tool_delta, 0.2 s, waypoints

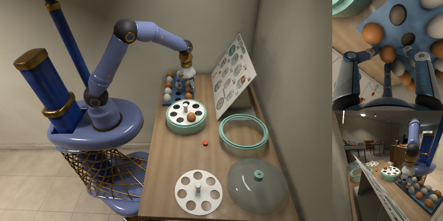R 30 726 970, 0 100 0, -39 0 92, 46, tips 0 -31 146, 27 15 146, -27 15 147. Base. Camera 780, -9 67 74, 99 13 0

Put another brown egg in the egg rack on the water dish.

R501500507500500500501t500500500i500500500m500500500
